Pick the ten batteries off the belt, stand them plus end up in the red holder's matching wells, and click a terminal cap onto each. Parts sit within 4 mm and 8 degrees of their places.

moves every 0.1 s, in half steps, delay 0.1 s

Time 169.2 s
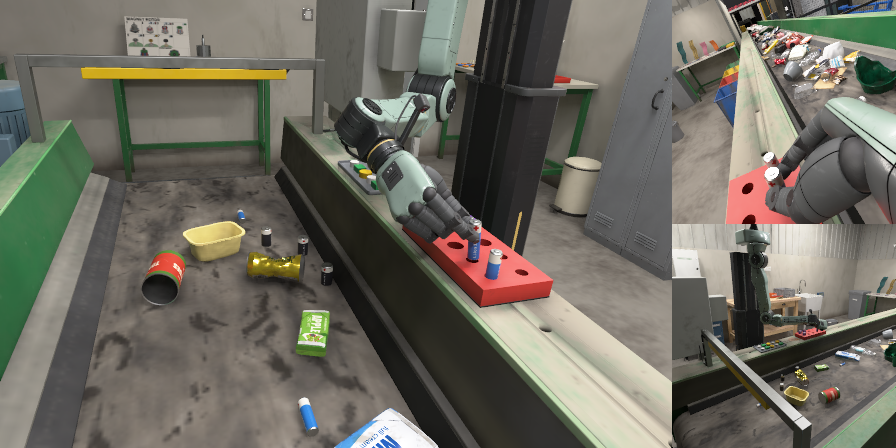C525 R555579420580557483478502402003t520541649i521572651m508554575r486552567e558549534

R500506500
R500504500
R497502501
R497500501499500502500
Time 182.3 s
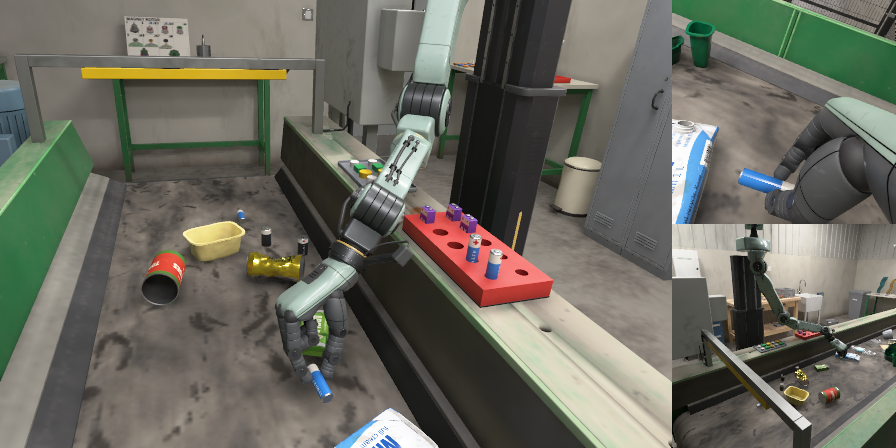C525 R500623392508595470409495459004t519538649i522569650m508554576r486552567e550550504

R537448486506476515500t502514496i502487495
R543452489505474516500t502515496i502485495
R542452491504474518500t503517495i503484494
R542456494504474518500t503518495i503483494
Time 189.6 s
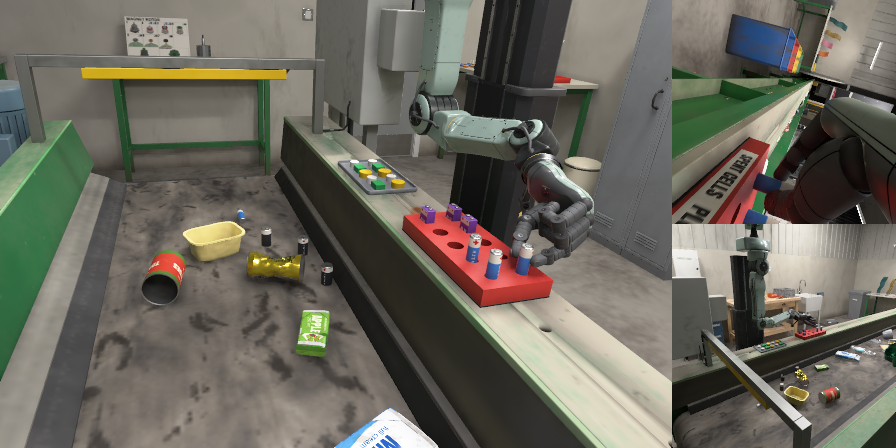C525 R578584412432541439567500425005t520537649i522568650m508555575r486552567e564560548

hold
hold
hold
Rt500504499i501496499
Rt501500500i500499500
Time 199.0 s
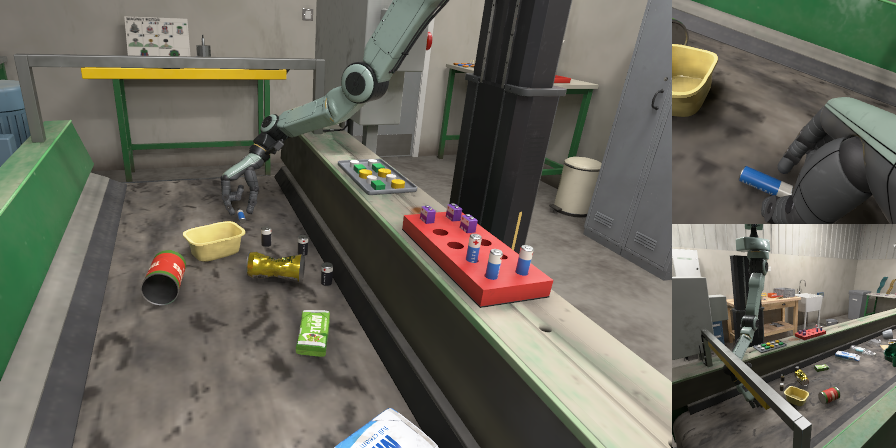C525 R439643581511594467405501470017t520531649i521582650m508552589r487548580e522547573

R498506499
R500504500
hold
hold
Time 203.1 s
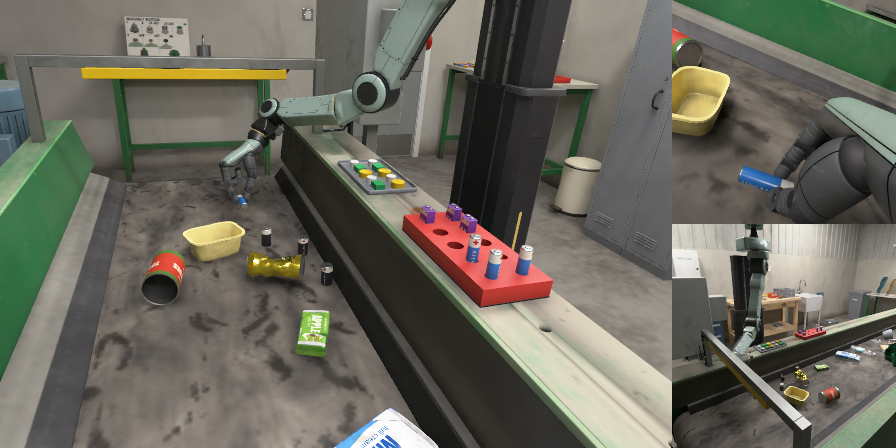C525 R440629574513595472407502462003t519540649i521570650m508554576r486552567e532553563

R528474422512476500500
R530476421512476500500
R530476421512474500500
R532476422513474501500
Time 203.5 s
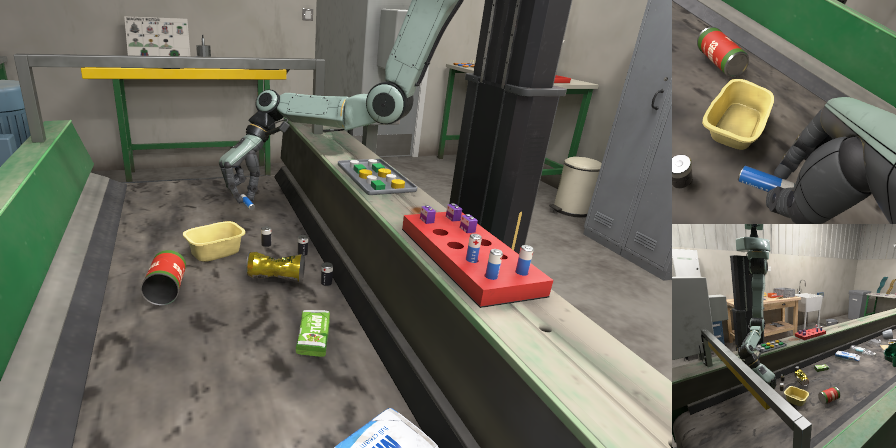C525 R447623558517598486416507447003t519540648i521570650m508554576r486552567e541557554

R532474422513476501500t504518494
R535474421512476502500
R536472424512476502500
R540474424512476502500
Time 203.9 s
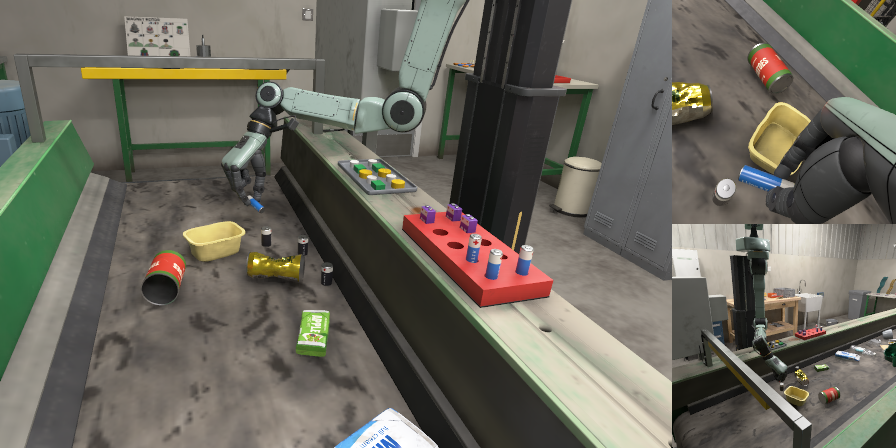C525 R454618541516599500427512433003t519540649i521570650m508554576r486552567e549559548

R540476424511478504500
R540476424510478506500
R539474426510476506500
R544474426510476506500
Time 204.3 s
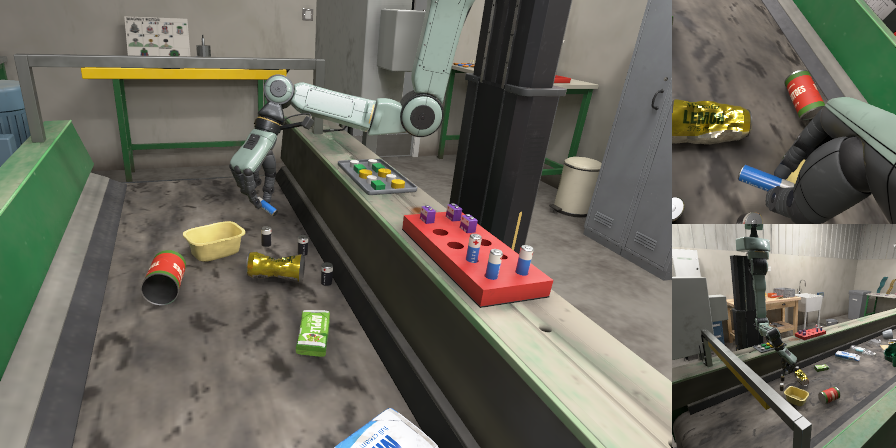C525 R463612524511599513439517422002t520541649i521570650m508554576r486552567e558560545

R544476426510476508500
R545474427507476508500
R547470428506478510500
R548470431506478510500
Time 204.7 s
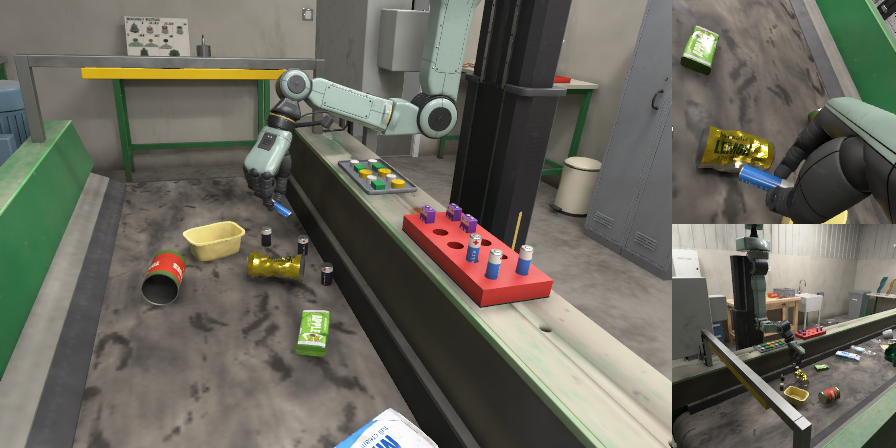C525 R473606508501598522453520414002t520541649i521570650m508554576r486552567e565560545

R549470433506476510500
R547468432505476512500
R547468432505476512500
R549468436503476511500
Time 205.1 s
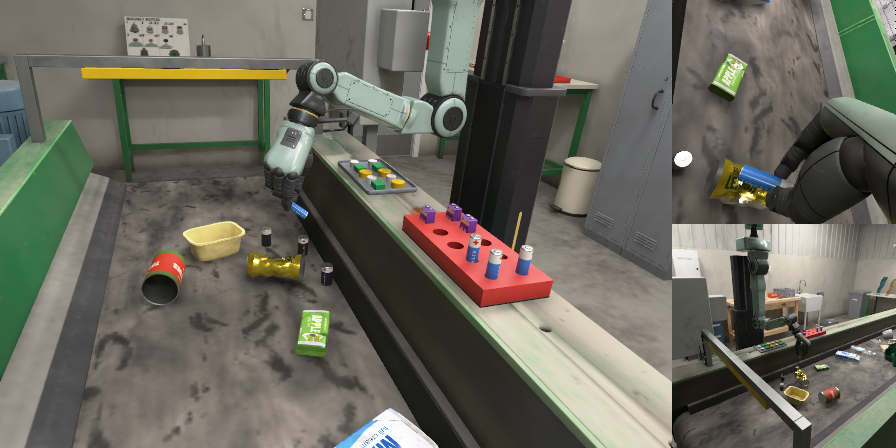C525 R483598493487596526468521408002t520541649i521570650m508554576r486552567e569560547

R553468438500476512500
R556470437499476513500
R556470437499476513500
R555470439498478515500
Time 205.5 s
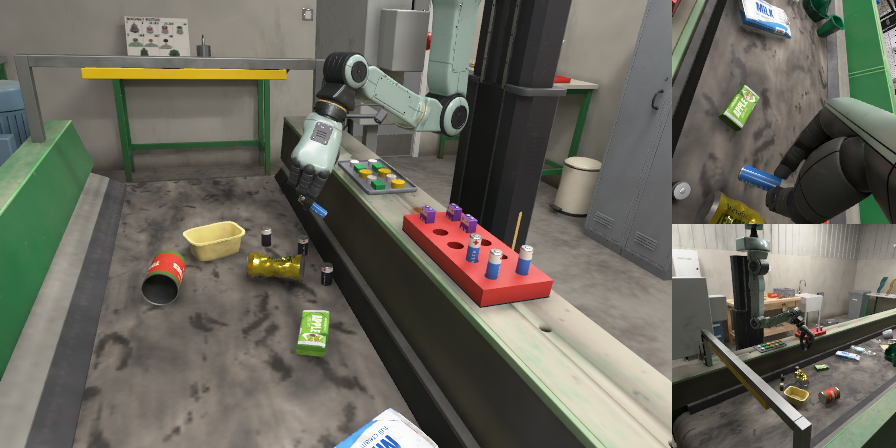C525 R495591479472593525483520404002t520541649i521570650m508554576r486552567e570560550

R555470442497478514500
R555470446497476514500
R556470449494476515500
R559470448493476517500
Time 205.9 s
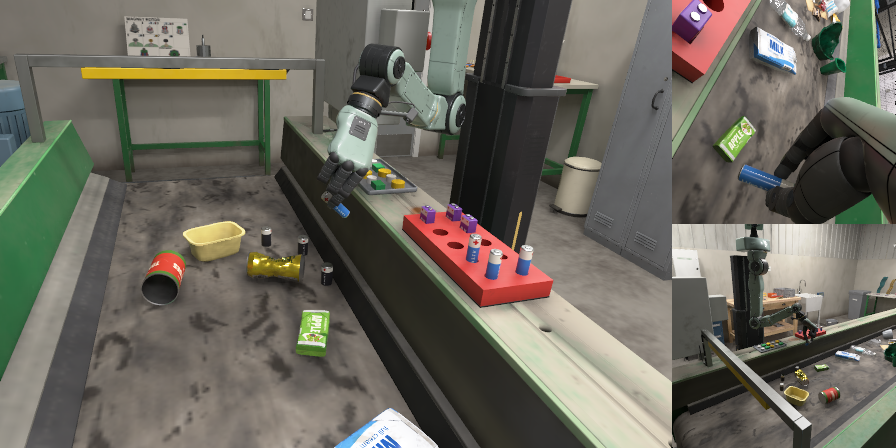C525 R508583464455588515500517401002t520541649i521570650m508554576r486552567e570560553

R562470447491476516500
R564472451489476515500
R567472455489476516500
R569472458489476516500
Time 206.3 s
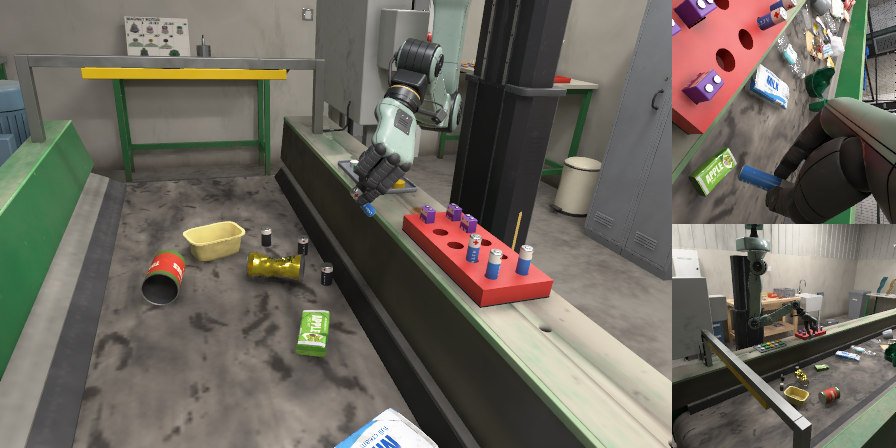C525 R520577454444582502514512402002t520541649i521570650m508554576r486552567e568560556

R568474460488476514500
R565480461488476514500
R564482463487476516500
R565484465485476515500
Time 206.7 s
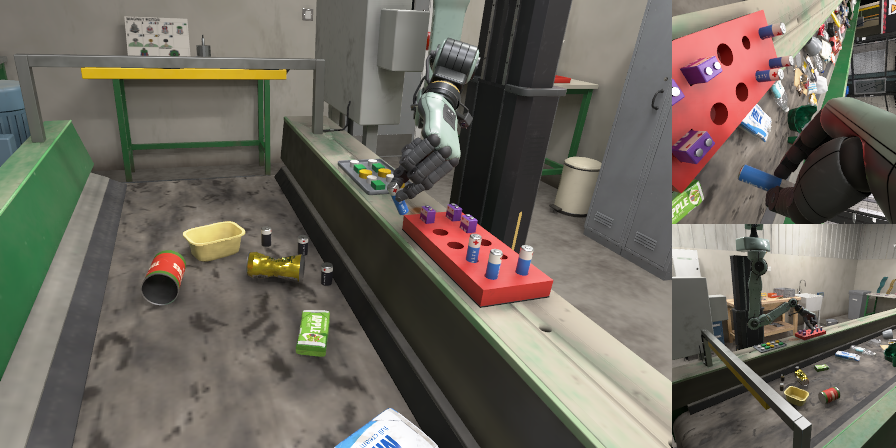C525 R535571444435574484531506405002t520541649i521570650m508554576r486552567e566559559

R564486467484476512500
R566488468484476512500
R565492470485476515500
R567494471486476513500
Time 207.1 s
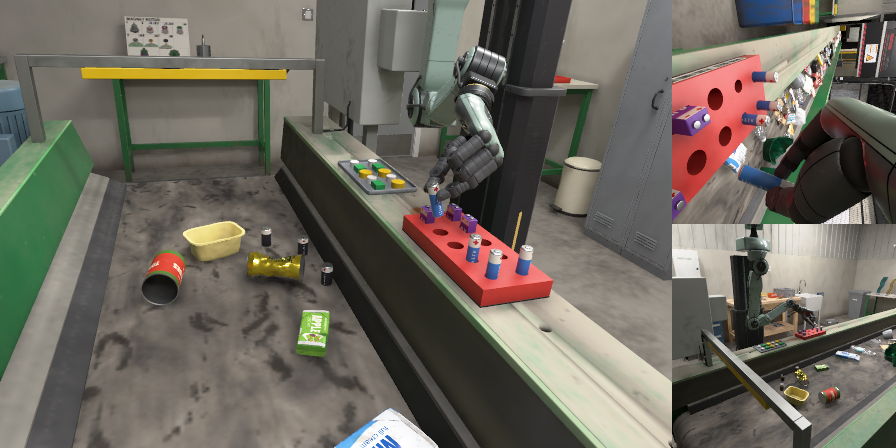C525 R552567434431562462549500413002t520541649i521570650m508554576r486552567e563559561

R568492469484476512500
R567494471484476512500
R561502472486478508500
R548508476490484506500
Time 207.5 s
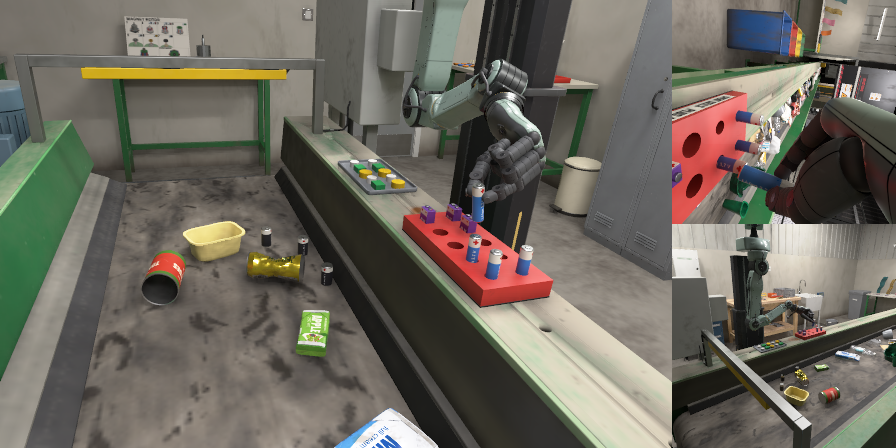C525 R565566428434552446562496421002t520541649i521570650m508554576r486552567e560559561

R535516483493488505500
R521524491494492503500
R509528496
R503528499
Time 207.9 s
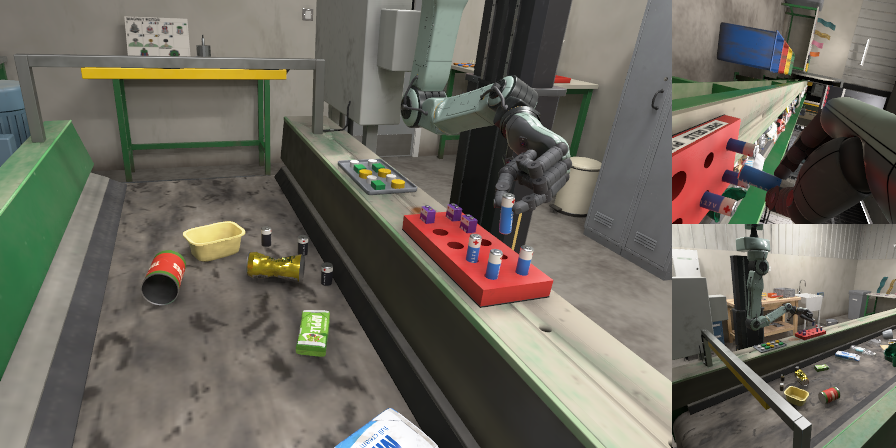C525 R572570424436546438568494426002t520541649i521570650m508554576r486552567e560559561

R500528500500498500500
R500526500
R500522500
R499516502
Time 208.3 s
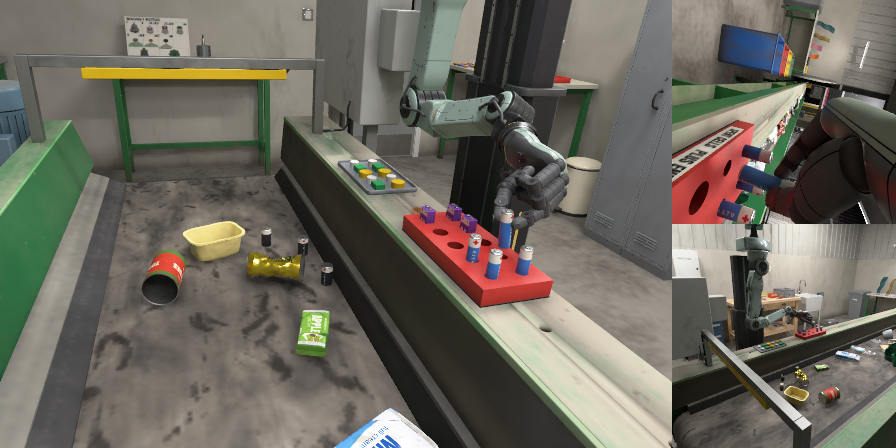C525 R572576424437546437568494427002t520541649i521570650m508554576r486552567e559559562

R499510502
hold
hold
hold
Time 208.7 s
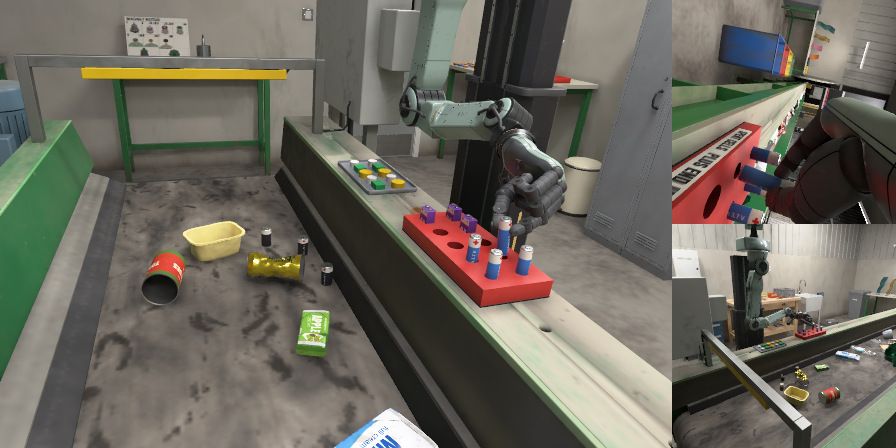C525 R572578424437546437568494427002t520541649i521570650m508554576r486552567e559559562

R502502497504500500500
R503506495508500502500
R503506495
R502506497
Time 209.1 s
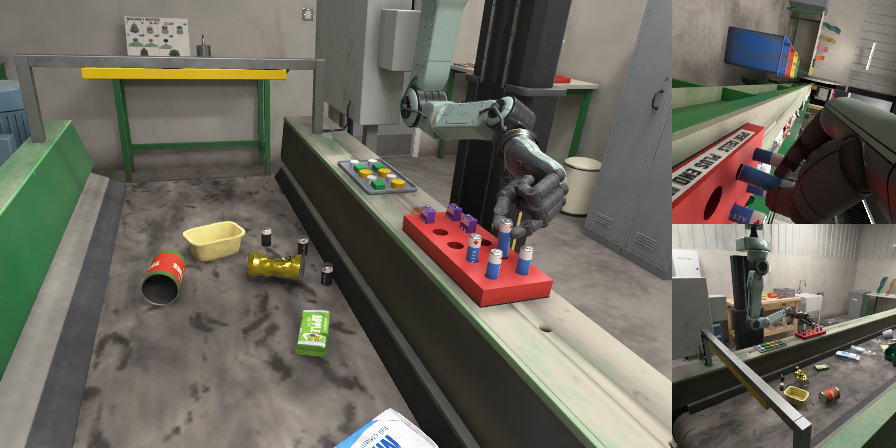C525 R573579424437548439568497427002t520541649i521570650m508554576r486552567e560559560

R498502499
R496500500
hold
R500502500499498502500
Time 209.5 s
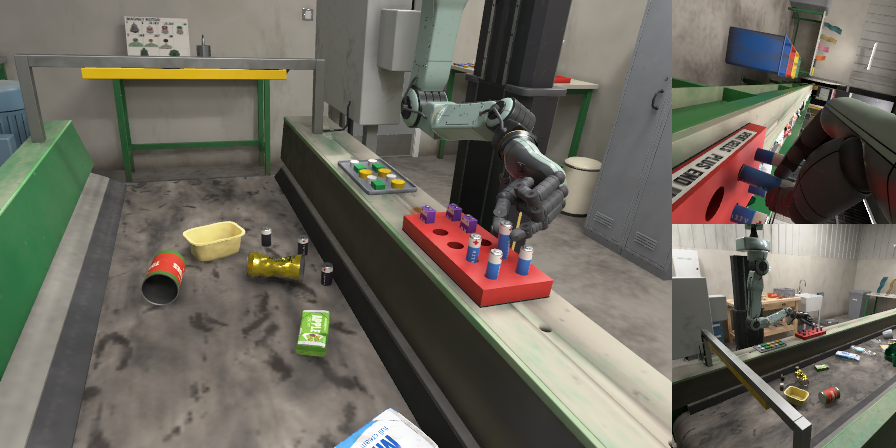C525 R572579423437548439568497427002t520541649i521570650m508554576r486552567e560559560

R503504502495500504500
R504506505493500508500
R504506505493500508500
R507508504493500508500
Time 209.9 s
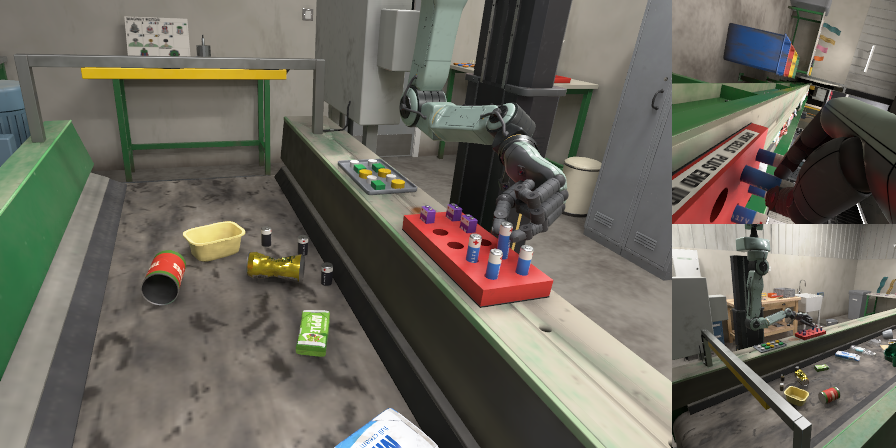C525 R573580424435542437569497427002t520541649i521570650m508554576r486552567e559559562

hold
R502500501497500501500
hold
hold
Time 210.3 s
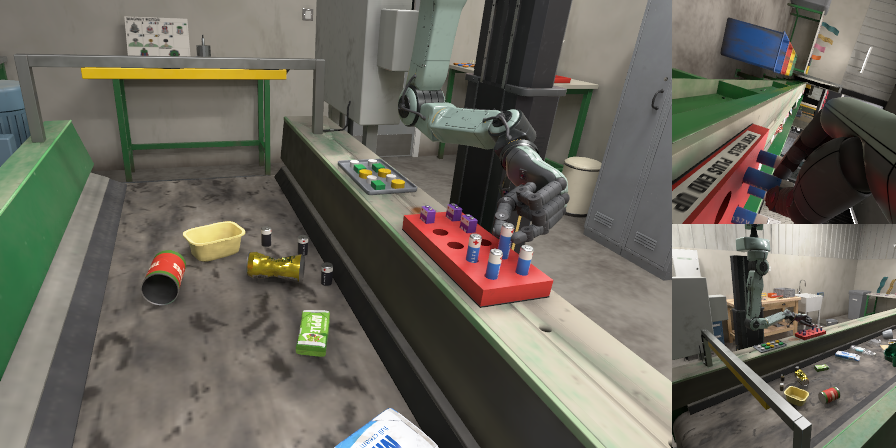C525 R573581424434539436569497427002t520541649i521570650m508554576r486552567e558559562

R500504500499500502500
R502506501
R502508501499500502500
R500510500
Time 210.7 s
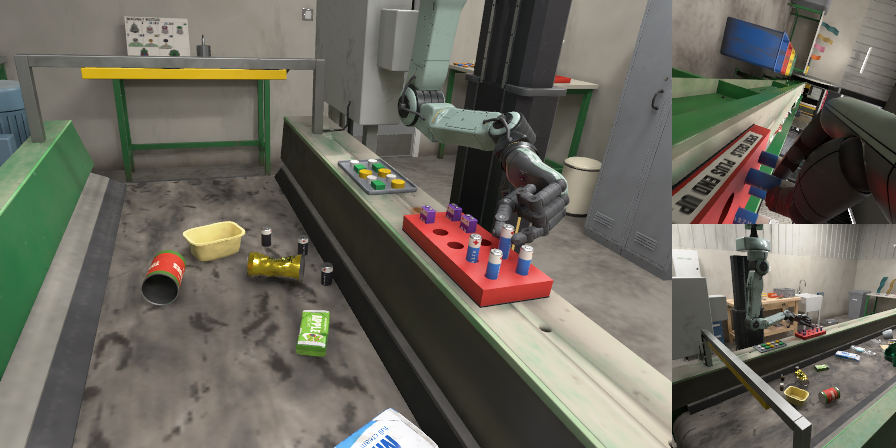C525 R574582424433538436569497427002t520541649i521570650m508554576r486552567e558559562

R500510500499500502500
R499508502
R499506502
R500504500
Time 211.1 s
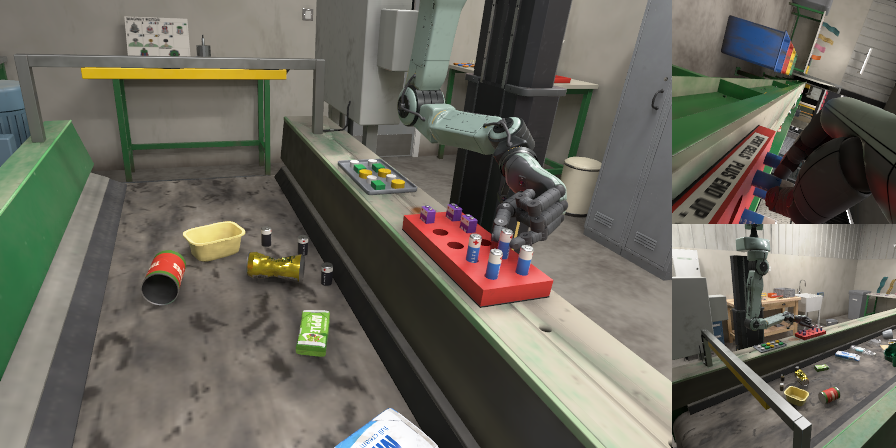C525 R573584424433537436569498427002t520541649i521570650m508554576r486552567e558559562

hold
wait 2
R500500500
R500502500t501514496i502487496
Rt501505499i501496499
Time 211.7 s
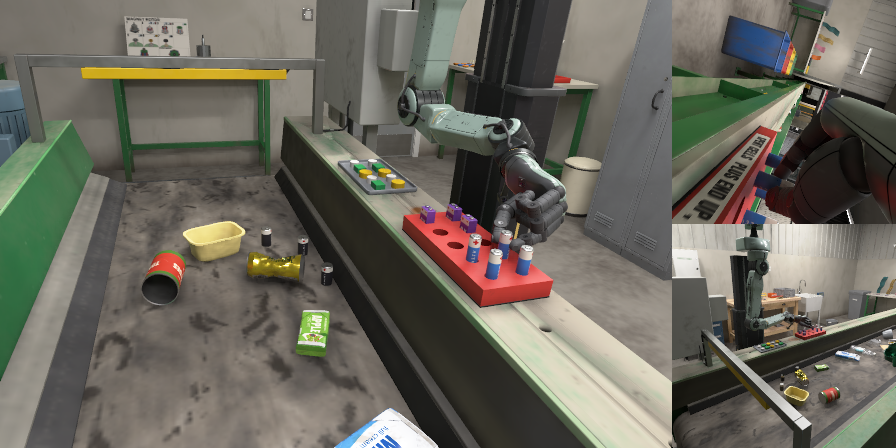C525 R574584424433537436569498427002t520541649i521570650m508554576r486552567e558559562

Rt500499500i500501500
hold
Rt500499500
Ri499500500
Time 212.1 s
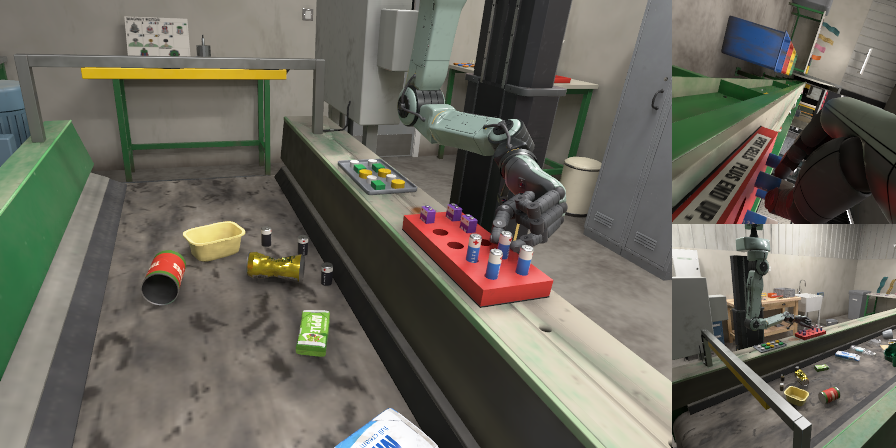C525 R574584424433537436569498427005t520538649i521572650m508554576r486552567e558559562

Rt500497500i499503500
Rt500493499i499508499m500499503r500499503
Rt500492499i499509499m500497505r500499506
Rt500495500i499506500m500499509r500499506
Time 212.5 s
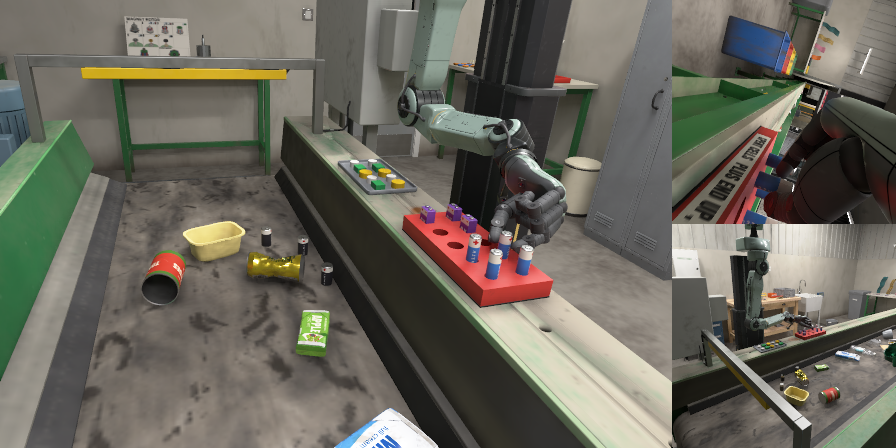C525 R574584424433537436569498427014t520532648i520579649m508552579r487551570e558559562

Rm500500507r500499507
Rm500501505r500499506
Rt500501500m500500503r500498505
Rm500500503
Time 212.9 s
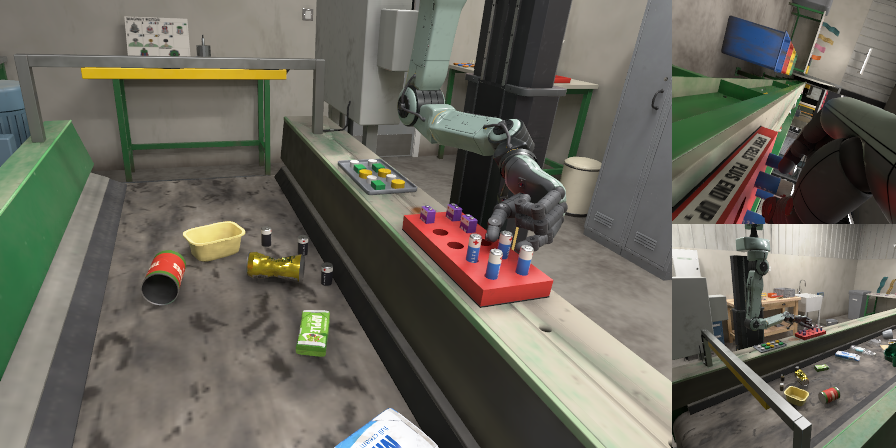C525 R574584424433537436569498427017t520531649i520582650m508552587r487549579e558559562

Rm500500503
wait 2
R500496500
R500482500e499484502
R500466500e499466502
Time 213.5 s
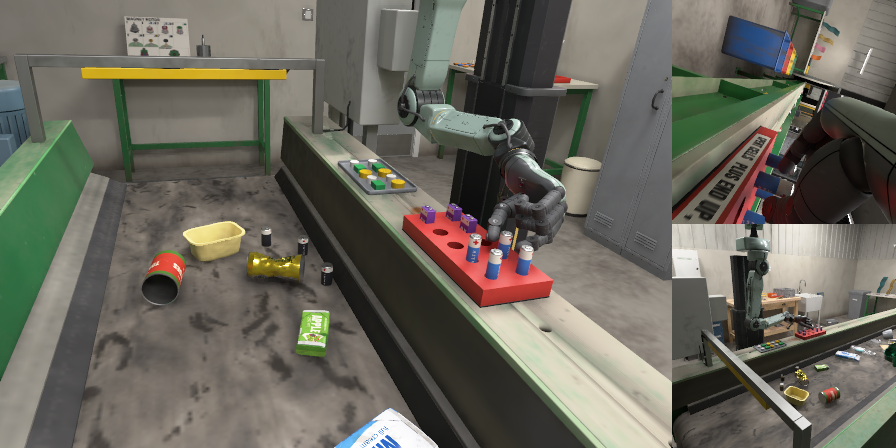C525 R574583424433537436569498427016t520531649i520581650m508552589r487548579e558557562

R500458500e499458502
R500460500e499458502
R500468500e499464502
R500482500
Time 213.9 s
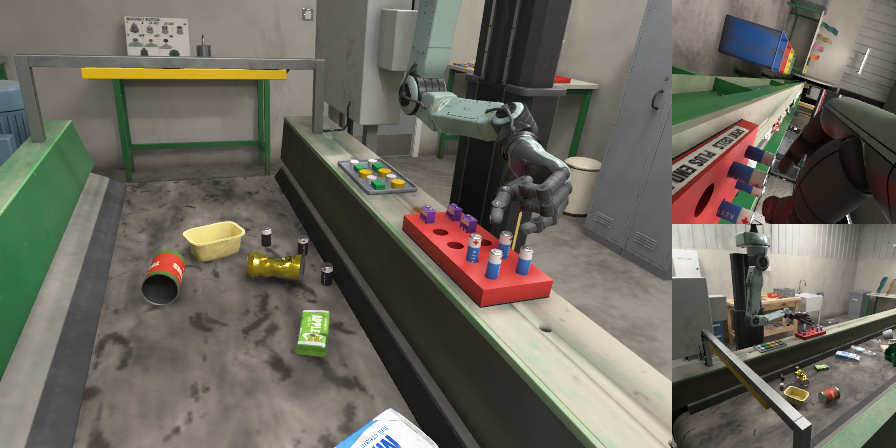C525 R574574424433537436569498427016t520531648i520581650m508552589r487548579e558548562

hold
hold
hold
hold
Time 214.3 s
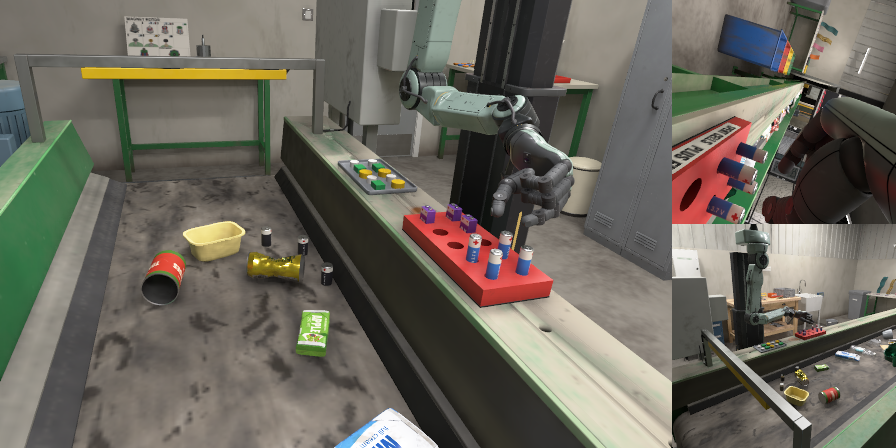C525 R574573424433537436569498427016t520531648i520581650m508552589r487548579e558548562

R500498500
R500488500e499482502
R500472500e499466502
R500462500e499458502
R500464500e499464502
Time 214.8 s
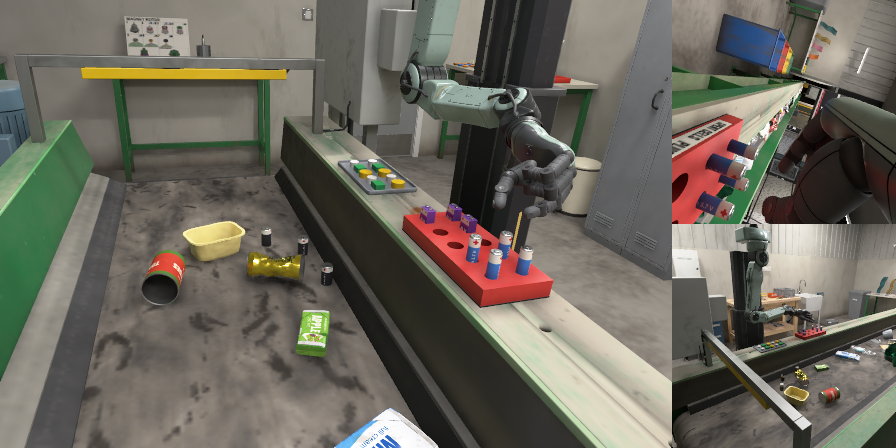C525 R574567424433537436569497427016t520531648i520581650m508552589r487548579e558542562

R500476500e499474502
hold
R500498500
hold
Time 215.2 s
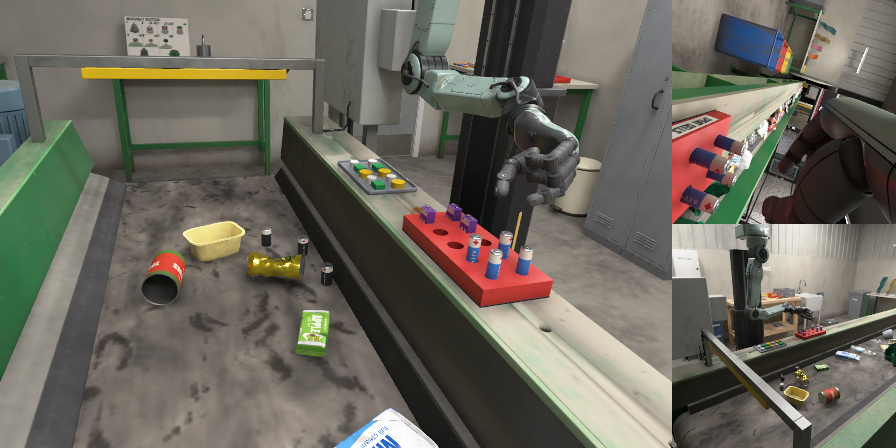C525 R574564424433537436569498427016t520531648i520581650m508552589r487548579e558539562

hold
hold
R497500501499502497500t500497500i500503500
R490500501500506496500t500496500i500504500
R482500504500512491500
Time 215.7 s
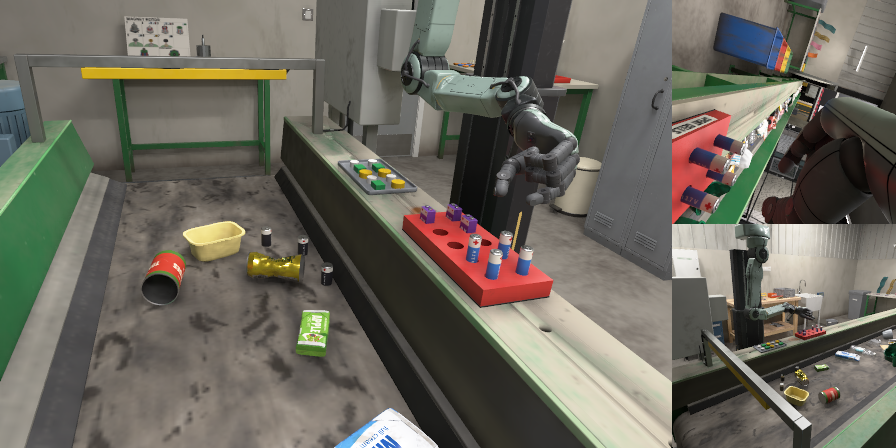C525 R573564425432538437567496426020t519529649i520584650m508552589r487548579e558539562

R475500504501516487500
R468504505503520483500
R463506505504524481500
R462506506501526482500
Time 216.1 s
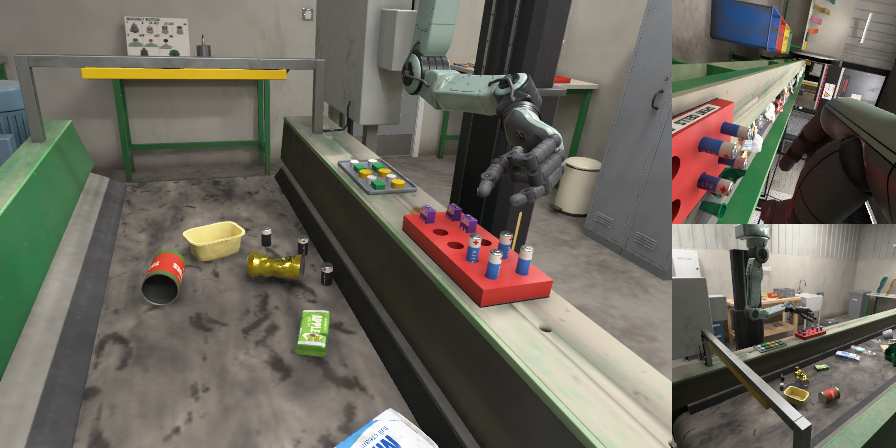C525 R565566426429548448554490417022t519527649i520585650m508552589r487548579e559539561

R462506506501526482500
R460506505501526482500
R460506505501528482500
R464508507500528484500
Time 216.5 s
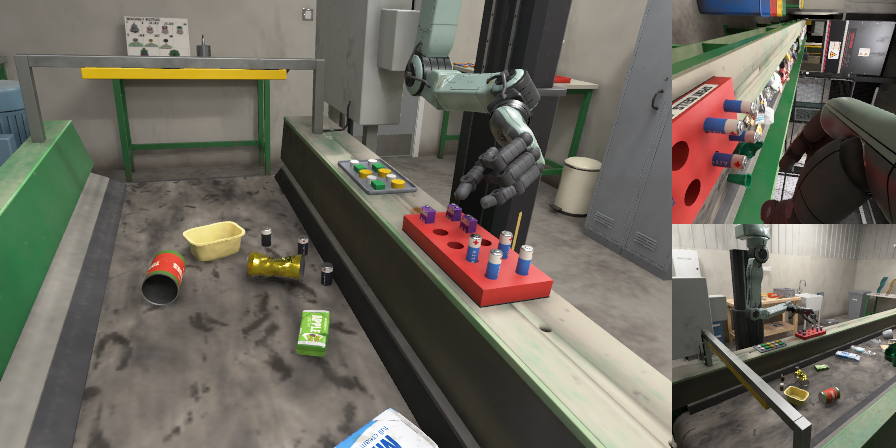C525 R556568428428559463534484407022t519527649i520585650m508552589r487548579e561539559

R466510508500526484500
R466510508500526484500
R463510509500528484500
R462510511499528486500
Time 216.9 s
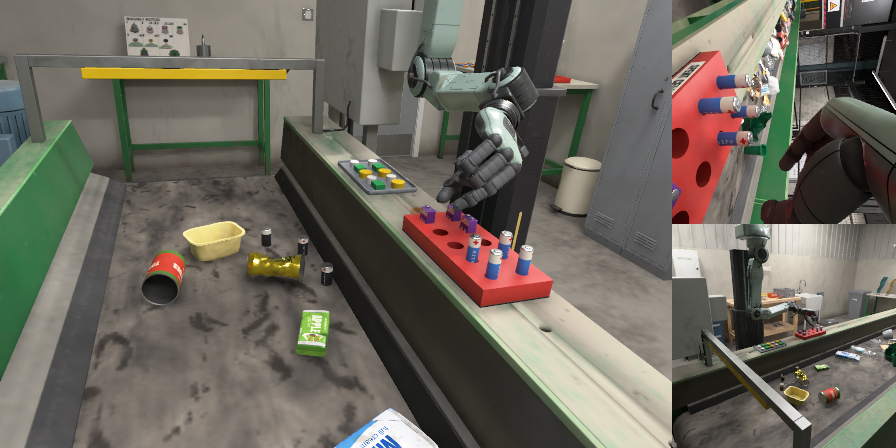C525 R548570431430568478511481403022t519527649i520585650m508552589r487548579e562540557

R466512511499528486500
R466512511497528485500
R466510511496528486500
R466512511498528487500
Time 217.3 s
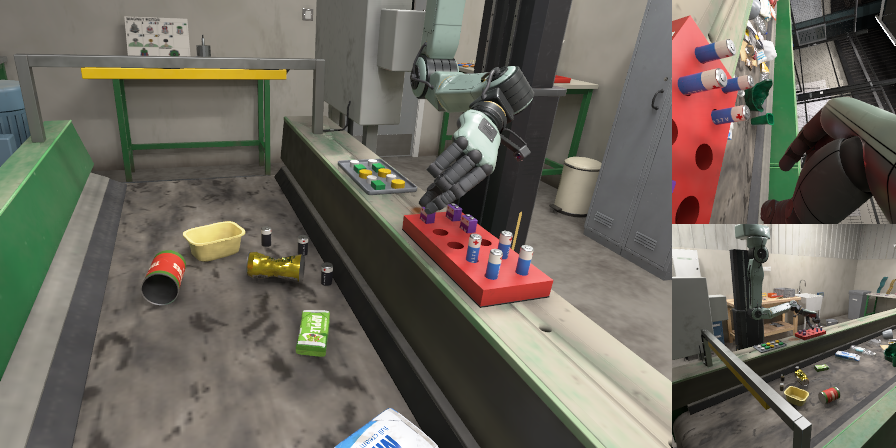C525 R541574434435576491488479403022t519527649i520585650m508552589r487548579e563540554

R469514510498530487500
R469514510498530487500
R466514511498528487500
R467516514498528487500
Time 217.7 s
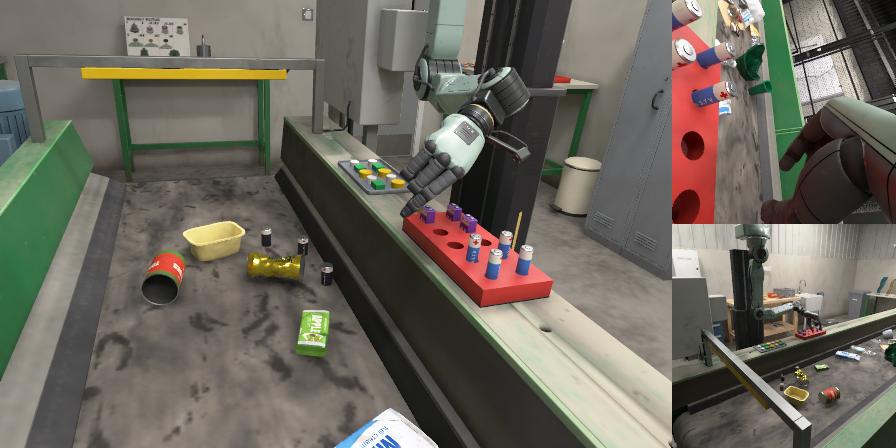C525 R534577437443582504464480409022t519527649i520585650m508552589r487548579e564540550

R469514515497530489500
R471514516497530489500
R471516516497530489500
R471516516497530489500
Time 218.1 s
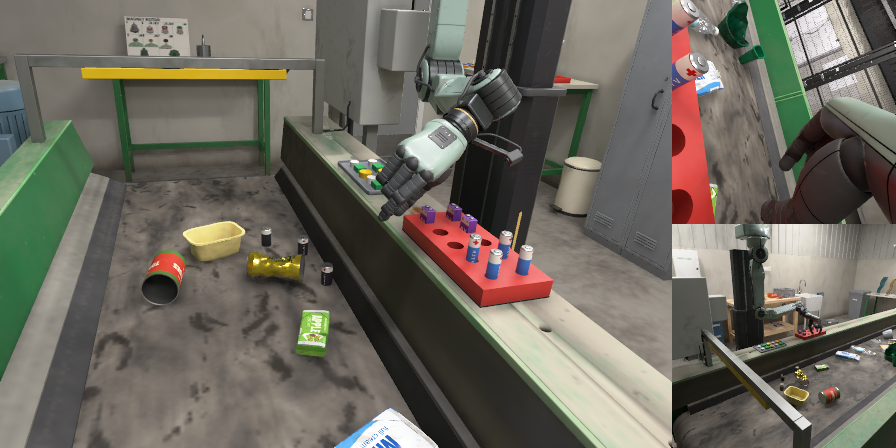C525 R526582441455588515440482422022t519527649i520585650m508552589r487548579e565541546

R472516517497530489500
R471518518496530491500
R472518517496528491500
R472518517498530492500
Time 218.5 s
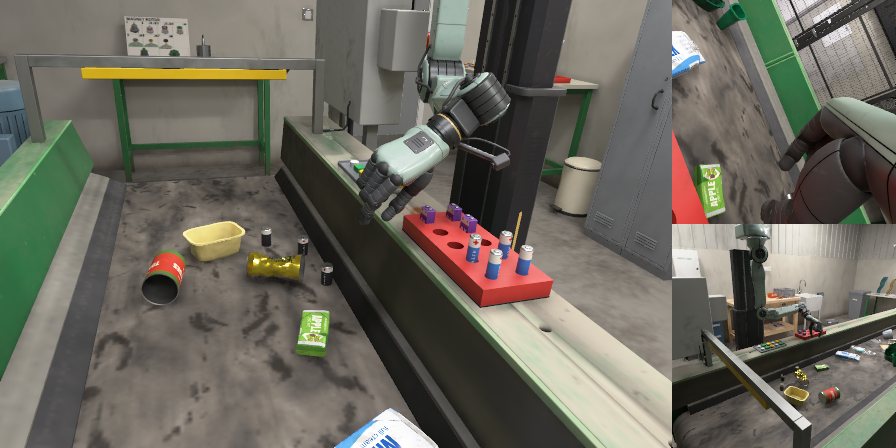C525 R521585445465591520424485436022t519527649i520585650m508552589r487548579e565540542

R472520517498530492500
R474520518498530492500
R476518519498530492500
R478520520497530494500
